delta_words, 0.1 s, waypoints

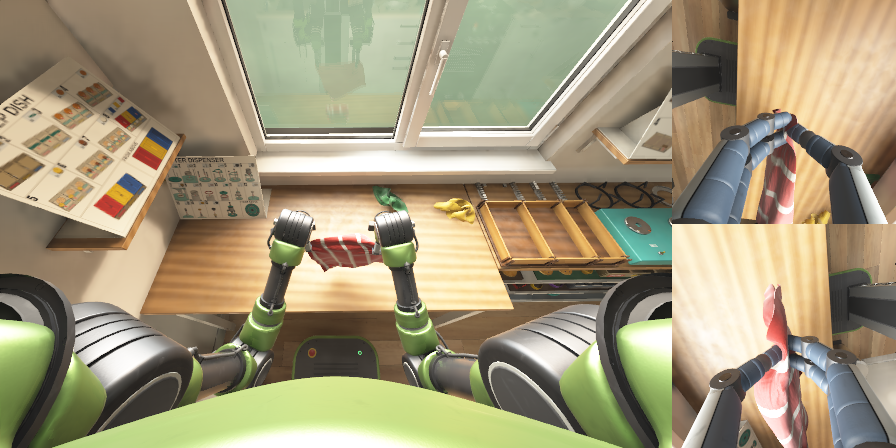R 139 666 328, 0 100 -2, -11 -2 -99, 1, tips 0 -8 145, 12 8 146, -12 11 146. L -100 665 329, 1 100 -2, -10 2 99, 0, tips 0 11 145, 12 -1 145, -12 0 146. Base. Head 0 58. Camera 1708, 0 85 53, 100 0 0

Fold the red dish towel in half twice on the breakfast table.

R right 1 down 2 near 3 tipaway 0 close 1t500529481i500476488m500478489 L down 1 near 5 ccw 1 tipleft 1t500473484i500520488m500523487 B500500500 E501500
